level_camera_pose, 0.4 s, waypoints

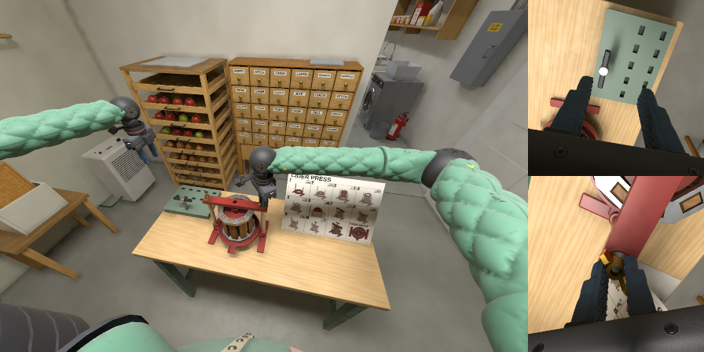R -2 541 443, 0 100 0, -47 0 88, 17. L -486 451 613, 0 100 0, 18 0 98, 45. Camera 802, 0 67 74, 100 0 0
R500635361500600500453500588017 L379613403500600500518500598045

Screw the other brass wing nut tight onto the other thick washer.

R499635361500600500528499596000 L378613403
